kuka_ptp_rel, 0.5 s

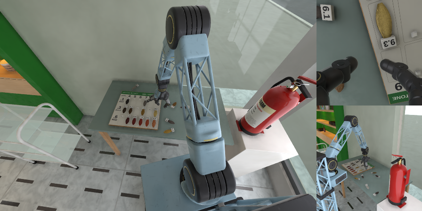R joints 0 42 1 112 -2 26 -49, 667 5 79, 0 0 -100, 63 78 0, 38, tips 0 -32 176, 30 124 158, 0 29 178, -30 122 160. Torso joints 570. Camera 14 186 916, 61 -14 -78, -23 -97 0

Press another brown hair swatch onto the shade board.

PTP_REL {A1 7.74, A2 1.70, A3 -0.93, A4 -2.37, A5 2.23, A6 0.71, A7 -4.85}
